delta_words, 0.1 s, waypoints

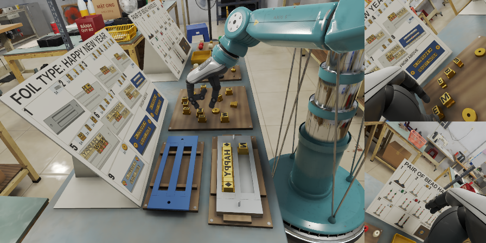R 79 60 954, 0 100 0, -92 0 38, 96, tips 15 -12 123, 21 106 124, 4 106 125. L 19 323 547, 0 100 0, 99 0 -13, 14, tips 15 -26 124, 15 -67 126, 6 -43 74. Base. Camera 379, -7 56 82, 99 13 0

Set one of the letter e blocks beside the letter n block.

R right 0 L left 20 away 50 tipaway 0 close 1t500500500i500500500m500500500 B500500500
